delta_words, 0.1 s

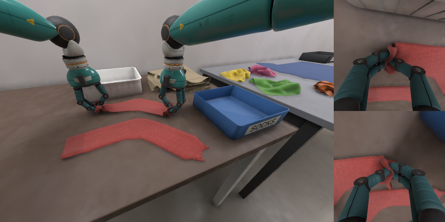R 16 234 357, -2 100 1, 85 2 -52, 0, tips 0 -5 143, 12 8 145, -12 8 145. L -271 235 367, 3 100 1, 90 -4 43, 0, tips 0 6 142, 12 -8 144, -12 -8 144. Base. Head 8 35. Camera 257, 0 57 82, 100 0 0

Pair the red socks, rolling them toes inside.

R right 1 up 23 near 4 tipnear 1 ccw 1t500516492i500486494m500487494 L right 1 up 22 near 4 tipleft 1t500485492i500513494m500513494 B500500500
